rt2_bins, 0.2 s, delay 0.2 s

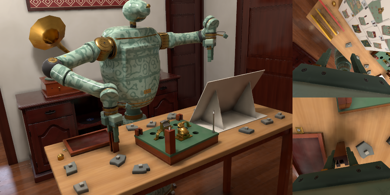R 353 -420 67, 0 0 -100, 100 -6 0, 32. L 390 322 323, 0 0 -100, 37 -93 0, 62. Base. Camera 1216 -1007 555, -70 65 -29, 69 72 -6

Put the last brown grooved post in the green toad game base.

0 128 128 138 128 128 128 210 128 128 128 128 128 128 111 128 128 128
